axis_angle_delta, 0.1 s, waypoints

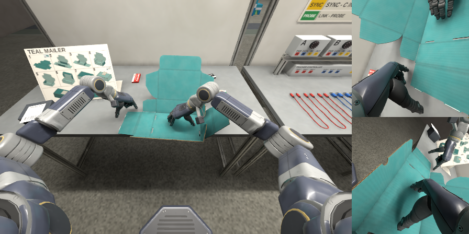R 517 -30 883, 11 -13 -99, 13 99 -11, 96, tips 15 -12 123, 21 104 125, 3 106 126, -13 106 122, -28 104 102. L 602 270 886, -1 19 -98, -70 70 14, 72, tips 15 12 123, 16 -106 124, 6 -44 75, -10 -40 66, -22 -39 60. Base. Head 0 49. Camera 111 1 1399, 66 0 -75, 0 -100 0

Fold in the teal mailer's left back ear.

right position: 0.1 -0.2 -0.3; rotation: -0.93 0.31 -0.18 1.4; gripper: 9.6; thumb: 0.0 0.0 0.0; index: -0.1 0.2 -0.1; middle: -0.1 -0.3 0.1; ring: 0.0 0.0 0.0; little: 0.0 0.1 0.0
left position: -1.1 0.1 -0.9; rotation: -0.81 0.50 0.31 0.1; gripper: 7.2; thumb: 0.0 0.0 0.0; index: 0.1 0.0 0.0; middle: 0.0 0.0 0.0; ring: 0.0 0.0 0.0; little: 0.1 0.0 0.1
base: 0.1 0.0 0.0
head: -0.1 0.0
